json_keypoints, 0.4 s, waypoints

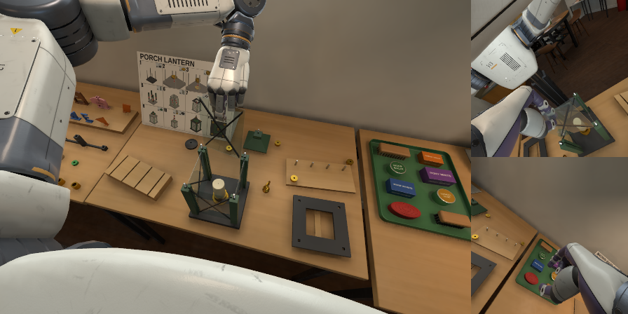R 416 -407 1107, 0 0 -100, 100 -2 0, 22, tips 15 21 124, 15 73 125, 6 43 74, -10 40 66, -21 40 59. L 460 136 1119, -13 3 -99, 99 1 -13, 0, tips 14 -37 124, 23 -49 125, 6 -53 125, -10 -43 57, -22 -42 51. Base. Head 14 55. Camera 120 17 1454, 56 14 -82, 24 -97 0
{"right": {"points": [415.8, -406.9, 1226.8, 395.0, -406.5, 1106.7, 437.2, -407.4, 1106.8], "thumb": [15.0, 21.1, 124.3], "index": [15.0, 73.3, 124.9], "middle": [6.0, 43.4, 74.0], "ring": [-10.2, 40.5, 66.0], "little": [-21.2, 39.5, 59.4]}, "left": {"points": [475.4, 132.2, 1237.9, 469.7, 136.0, 1117.6, 449.9, 135.8, 1120.2], "thumb": [14.0, -36.9, 124.2], "index": [23.4, -49.3, 125.3], "middle": [6.2, -52.6, 125.4], "ring": [-10.1, -42.9, 56.6], "little": [-21.9, -41.6, 51.2]}, "base": [0.0, 0.0, 0.000], "head": [0.240, 0.961]}

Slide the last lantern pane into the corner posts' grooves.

{"right": {"points": [415.6, -406.9, 1226.8, 394.9, -406.5, 1106.8, 437.0, -407.4, 1106.9], "thumb": [14.9, 20.6, 124.2], "index": [14.9, 72.8, 124.8], "middle": [5.8, 44.0, 74.0], "ring": [-10.2, 40.1, 65.5], "little": [-20.9, 39.6, 59.5]}, "left": {"points": [474.9, 133.0, 1231.0, 469.6, 136.7, 1110.7, 449.8, 136.5, 1113.3], "thumb": [16.7, -46.0, 121.4], "index": [23.6, -49.8, 125.2], "middle": [5.6, -48.2, 123.1], "ring": [-10.7, -42.6, 56.1], "little": [-21.2, -40.8, 51.8]}, "base": [0.0, 0.1, 0.000]}
